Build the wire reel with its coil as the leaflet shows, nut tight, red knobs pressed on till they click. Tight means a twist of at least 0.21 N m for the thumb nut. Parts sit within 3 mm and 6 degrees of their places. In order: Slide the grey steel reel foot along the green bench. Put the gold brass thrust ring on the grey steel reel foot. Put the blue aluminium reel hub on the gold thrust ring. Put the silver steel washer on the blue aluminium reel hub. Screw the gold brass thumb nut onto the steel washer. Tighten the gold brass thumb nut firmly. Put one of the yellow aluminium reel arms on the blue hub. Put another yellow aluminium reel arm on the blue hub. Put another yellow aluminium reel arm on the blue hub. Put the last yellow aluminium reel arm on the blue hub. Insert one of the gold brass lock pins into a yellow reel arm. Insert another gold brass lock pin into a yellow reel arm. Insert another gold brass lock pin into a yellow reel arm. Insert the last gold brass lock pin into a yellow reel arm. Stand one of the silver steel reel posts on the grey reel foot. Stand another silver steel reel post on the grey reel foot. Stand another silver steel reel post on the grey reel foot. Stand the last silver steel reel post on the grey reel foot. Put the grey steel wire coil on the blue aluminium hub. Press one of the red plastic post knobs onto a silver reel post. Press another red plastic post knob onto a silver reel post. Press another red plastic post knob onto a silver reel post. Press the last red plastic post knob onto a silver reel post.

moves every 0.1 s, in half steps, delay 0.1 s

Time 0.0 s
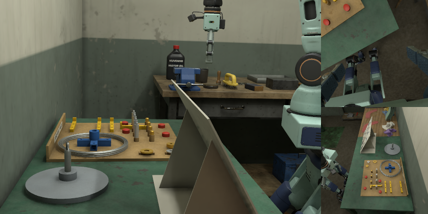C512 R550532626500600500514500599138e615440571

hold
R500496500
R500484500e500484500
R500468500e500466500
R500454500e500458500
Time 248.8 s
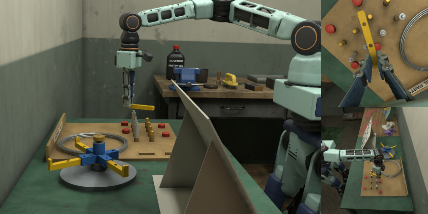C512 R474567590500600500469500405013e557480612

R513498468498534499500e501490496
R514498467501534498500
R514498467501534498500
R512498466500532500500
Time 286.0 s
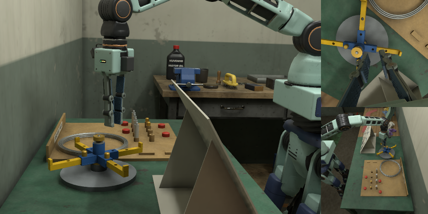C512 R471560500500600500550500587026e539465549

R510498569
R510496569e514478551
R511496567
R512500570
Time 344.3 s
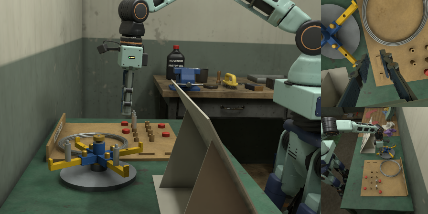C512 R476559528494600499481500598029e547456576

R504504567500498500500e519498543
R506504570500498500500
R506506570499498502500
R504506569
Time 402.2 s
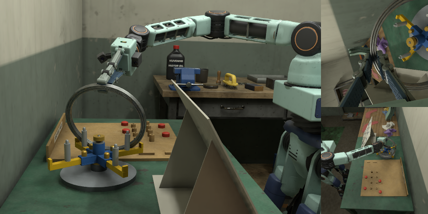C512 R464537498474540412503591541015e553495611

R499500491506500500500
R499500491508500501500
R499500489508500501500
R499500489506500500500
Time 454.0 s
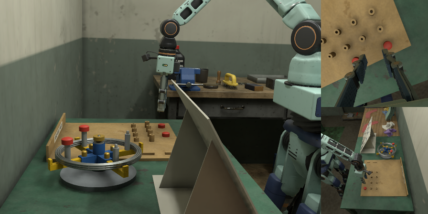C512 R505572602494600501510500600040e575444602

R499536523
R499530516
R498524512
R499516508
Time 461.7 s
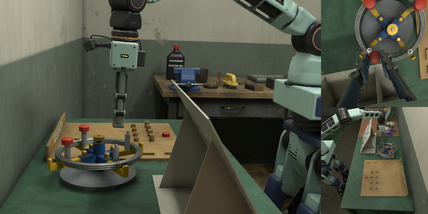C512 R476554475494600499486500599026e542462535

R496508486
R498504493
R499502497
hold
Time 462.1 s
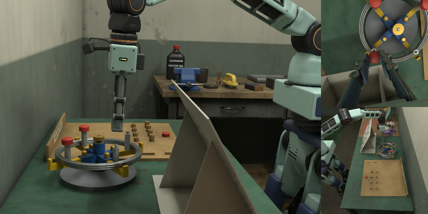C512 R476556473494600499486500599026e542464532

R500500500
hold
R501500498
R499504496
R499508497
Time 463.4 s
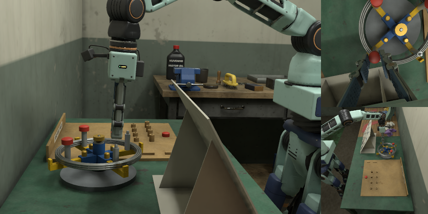C512 R476560472494600499486500599026e541466531

R500508500
R500508500
R500510500
R500510500
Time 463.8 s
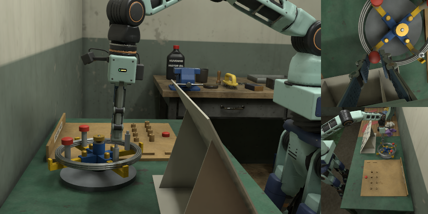C512 R475562472494600499486500599026e541467531

R501510498
R503508499
R502508501
R500506500
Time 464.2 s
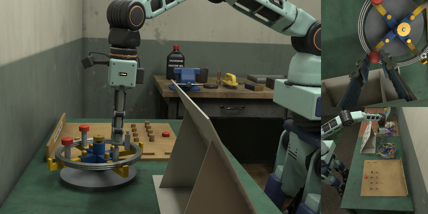C512 R476564472494600499486500599026e540467531

R500506500
R500508500
R500508500
R500506500
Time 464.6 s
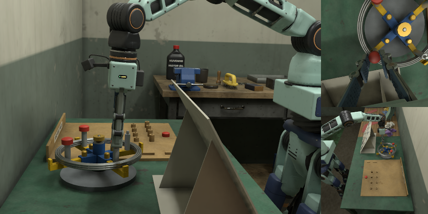C512 R476566472494600499486500599026e540468531

R500506500
R500508500
R501508498
R501510498
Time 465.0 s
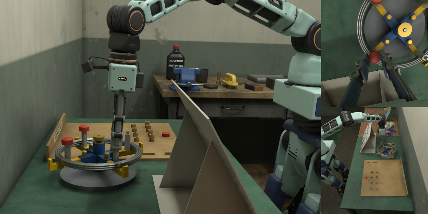C512 R475567472494600499486500599026e540469531

R501510498
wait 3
R501506498
R502502501
R503500499
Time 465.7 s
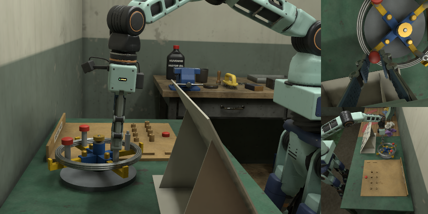C512 R475567472494600500486499599026e540469530

R503498499
R501496498
R501494498
hold
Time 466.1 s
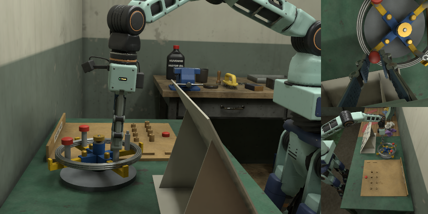C512 R476566472494600500486499599026e540468531

hold
hold
R501500498
R500504500
R500506500
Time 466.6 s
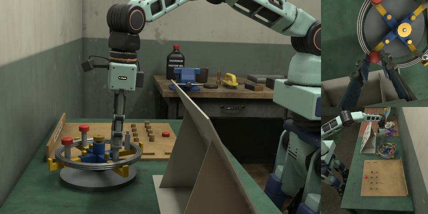C512 R475566472494600500486499599026e540468530

R502508501
hold
hold
hold
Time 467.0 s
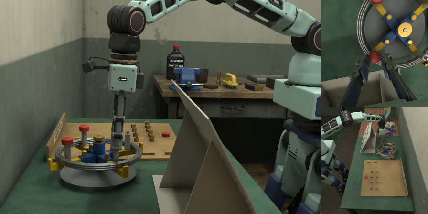C512 R476567472493600500486499599026e540468530

R500502500499500497514
R500500500499500497513
hold
R499498502
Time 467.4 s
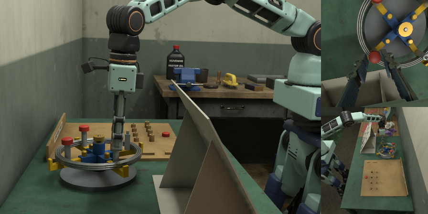C512 R476567472494600499486500599039e540469531

R499498502
hold
hold
R500492500e498502506
R500484500
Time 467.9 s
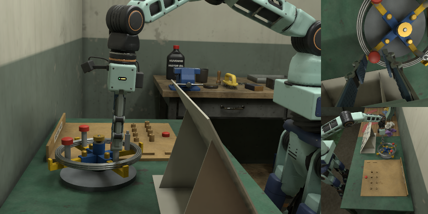C512 R476567472495600499486500599039e540469531

R498476499
R498468499
R500466506
R502466518
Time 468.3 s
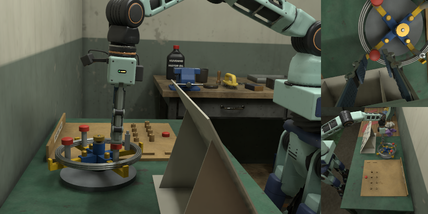C512 R475562472494600499486500599039e540467532

R504478537
R506488555
R506496568500498500500
R508498570
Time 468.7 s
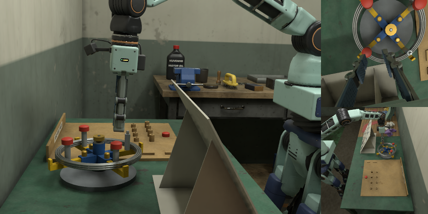C512 R476557478494600499486500599039e542461538

R509498571
R509498573e511476554
R508498575
R508500575501498498500
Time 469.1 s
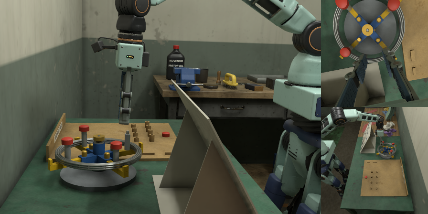C512 R478556493494600499485500599039e545454549

R512502570
R516508569500498500500
R523512569
R527514569e520482545
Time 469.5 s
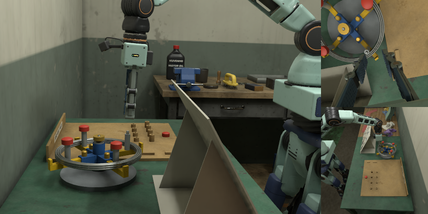C512 R481557511494600498483501599039e549449559

R528516567503498499500
R525516568
R525516568
R525518568
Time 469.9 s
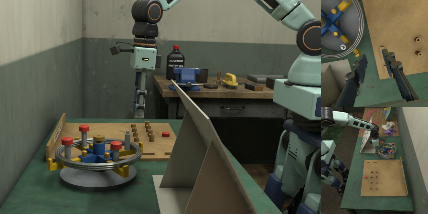C512 R487560526494600499482500598039e554445568

R527518569500498500500
R525516568
R527514569e524494542
R530514567
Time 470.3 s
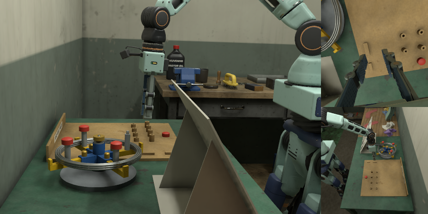C512 R492564541494600499481500598039e559442576

R531514564
R533514564
R533512564501498498500
R533512564
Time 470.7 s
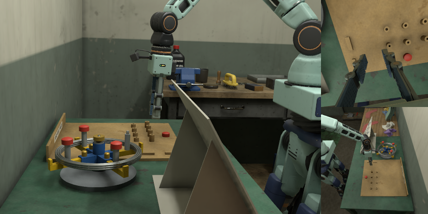C512 R499567555494600499481500598039e565440584

R535512563
R535512563
R530516559
R524524555
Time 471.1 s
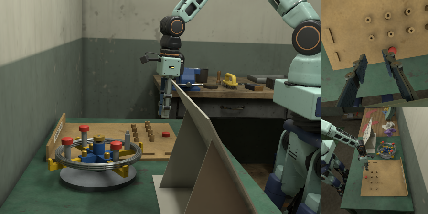C512 R507570569494600499480500598039e571439590

R513532542e501518528
R504538531
R499536521
R499532516
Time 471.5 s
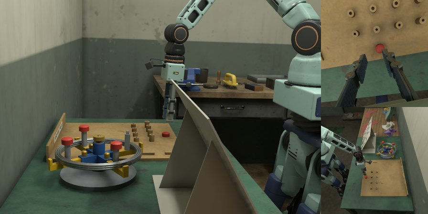C512 R510576579494600499480500598039e572442596

R499524515
R499516510
hold
hold
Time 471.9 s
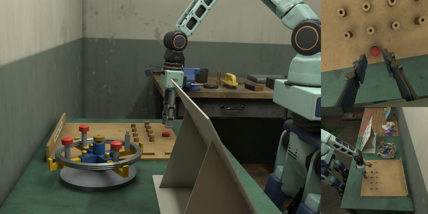C512 R510582582495600499480500598039e569445598

R500500500
hold
hold
R500502500
R500506500
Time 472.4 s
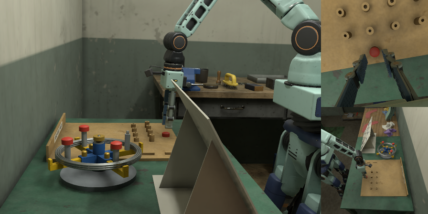C512 R510582582494600499480500598039e569445597

R499512502
R497518501
R498522499
R498524499500500500503
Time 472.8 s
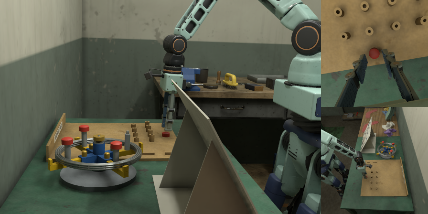C512 R509585582495600499480500598039e568447598

R497522501500500500503
R499518502499502502497
R500514500
R501510498500500500500
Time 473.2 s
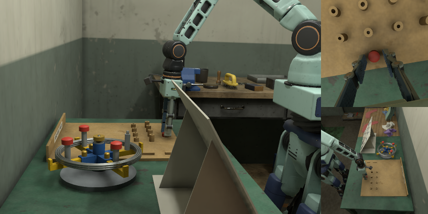C512 R509590582494600499481500598040e565450598

hold
hold
R499500502500500500476
hold
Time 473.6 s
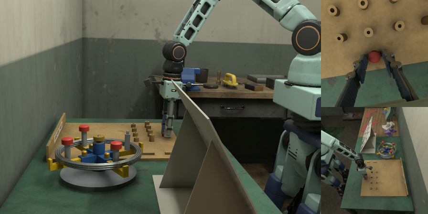C512 R509591582494600499481500598036e564450598

R500500500
hold
hold
hold
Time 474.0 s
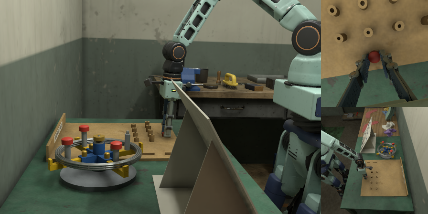C512 R509591582494600499481500598027e564450598

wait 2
R500494500
R500486500
R500476500
R500470500
R499466496
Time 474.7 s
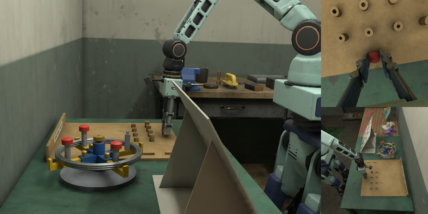C512 R509588582494600499481500598027e566449598

R497462490500498500500
R493462478500496500500e512484496
R486466466500496500500
R480470453501494498500
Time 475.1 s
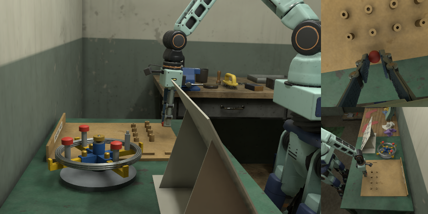C512 R508580579494600499480500598027e569444596

R474472440500492500500
R473472436500492500500
R473472436500492500500
R472472435498492499500
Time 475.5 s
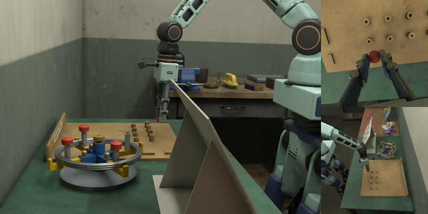C512 R503573568494600499474500597027e567442591

R472472435498492499500
R473472436500490500500e484504478
R474472434499490502500
R474472434499492502500
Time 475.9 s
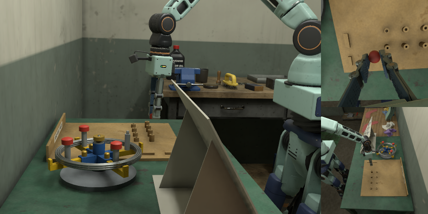C512 R497567553495600498468500595027e563442585

R474474434500492500500
R474478434500492500500
R474480434500492500500
R473482430499492502500
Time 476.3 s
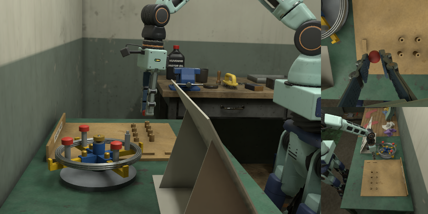C512 R491561539495600498462500593027e559443578

R476484428499492502500e474516470
R475484430500492500500
R477484433500492500500
R480484436499494502500
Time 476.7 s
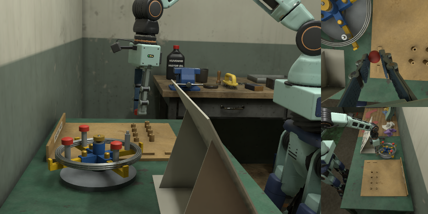C512 R486557523495600498457500590027e553447571

R480486440499494502500
R482490447498494499500
R486496455498496499500
R491500463499496502500
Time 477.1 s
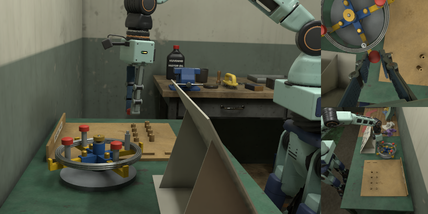C512 R482554510495600497452500588027e549450563

R497504472
R498506480
R500508487
hold
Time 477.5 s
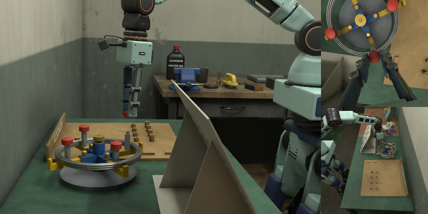C512 R481555504494600497451500587027e547452559

R501502498
hold
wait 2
R498502499
R498506499
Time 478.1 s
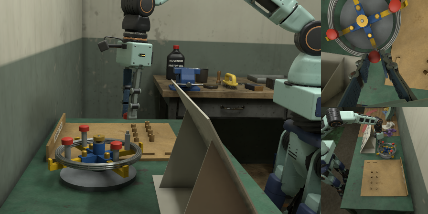C512 R481556503494600497451500587027e547452558

R500508500501500498500
R500510500
R500510500
R498510499
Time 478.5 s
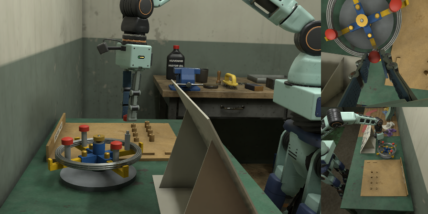C512 R481557503495600497451500587027e546453558

R500508500
R500508500
R500510500e496508507
R500510500
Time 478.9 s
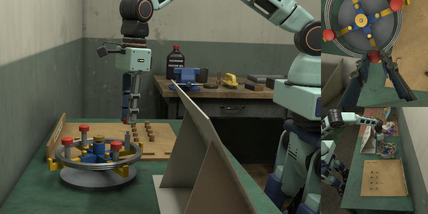C512 R480559503495600497451500587027e545454558

R500512500
R500510500
R500510500
R500510500
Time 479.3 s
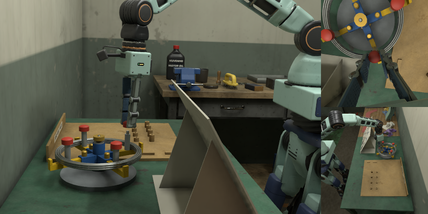C512 R480562503495600497451500587027e544456558

R500510500
R500510500
R500508500
R500508500
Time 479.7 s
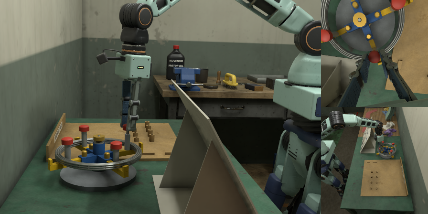C512 R480564503495600497451500587027e544457558

R501506498
R501506498
R500506500
R500508500
